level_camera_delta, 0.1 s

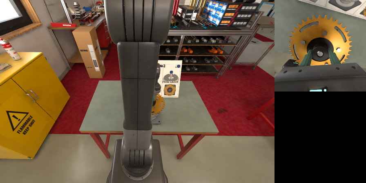R 77 538 461, 0 100 0, 96 0 30, 50. Base. Head 0 45. Camera 693, 0 71 71, 100 0 0

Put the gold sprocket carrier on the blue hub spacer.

R500501500500500500488 B500500500
